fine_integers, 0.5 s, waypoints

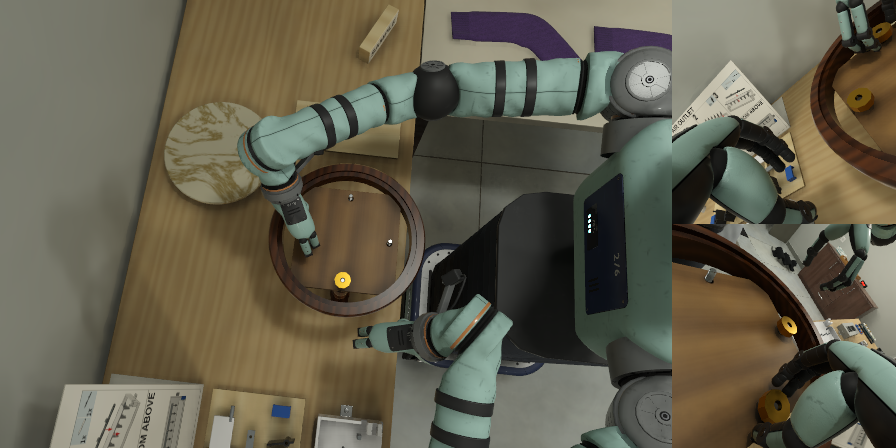R 549 -9 991, 0 0 -100, -44 90 0, 36, tips 13 15 105, 21 64 106, 6 64 105. L 398 158 1036, 0 0 -100, -97 -25 0, 39, tips 12 -14 104, 20 -65 105, 5 -65 105. Base. Camera 484 191 1841, 1 -25 -97, -99 -11 2
54888,-869,99088,7166,-30584,58,3623,1286,1484,10458,2091,6372,10552,572,6361,10494,39799,15830,103600,-24755,19268,-5,3915,1246,-1351,10449,2020,-6516,10533,547,-6536,10515,0,0,0

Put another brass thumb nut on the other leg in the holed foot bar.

54898,-1157,101204,7117,-30539,48,3947,1296,1363,10456,2091,6472,10547,570,6546,10492,39813,15923,103582,-24749,19261,5,3869,1258,-1299,10439,2020,-6595,10527,550,-6474,10508,-37,7,0
